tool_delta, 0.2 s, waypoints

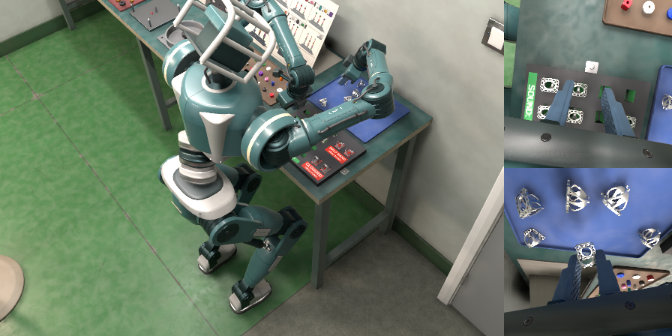R 244 1275 1404, -39 86 33, -48 12 -87, 20. L 39 1255 1245, -21 94 28, 82 1 57, 36. Base. Camera 1343, -5 78 62, 100 7 0

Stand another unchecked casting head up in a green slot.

R488526468511480462495 L519531464497466512500 B500500500
